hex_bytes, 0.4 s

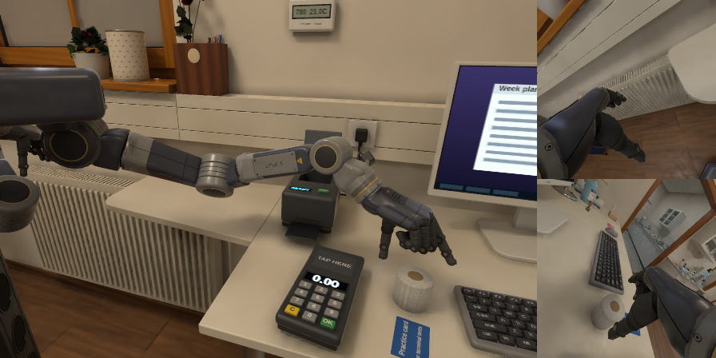R 269 332 459, 25 95 -18, 77 -31 -55, 69, tips 15 -10 124, 15 103 125, 6 44 74, -10 40 66, -21 39 60. L -676 305 849, 5 100 5, 1 5 -100, 96, tips 15 12 123, 21 -106 124, 4 -106 125, -13 -107 122, -28 -104 102. Camera 433, 0 37 93, 100 -1 0

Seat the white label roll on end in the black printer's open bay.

80580A8198008008004E98008008008047EA8048008008008008008008008008007F57FE803800800800000800800800800800800800800800800800800800800800
